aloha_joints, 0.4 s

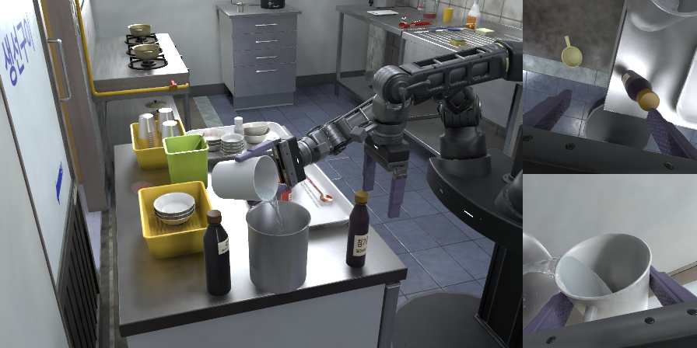R joints -50 66 -51 74 -14 -26 -37, 827 87 249, 93 36 -12, 20 -19 96, 97. L joints -29 26 -27 78 -9 80 6, 550 200 217, 0 0 -100, 0 -100 0, 110. Torso joints 535. Camera 1056 1050 777, -23 -86 -46, -96 27 -1
[-0.507, 0.454, -0.472, 1.357, -0.151, 1.402, 0.101, 1.00, -0.867, 1.147, -0.894, 1.287, -0.244, -0.452, -0.644, 0.88, 0.535]

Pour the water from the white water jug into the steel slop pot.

[-0.507, 0.454, -0.472, 1.357, -0.151, 1.401, 0.101, 1.00, -0.893, 1.177, -0.936, 1.296, -0.199, -0.477, -0.686, 0.80, 0.535]
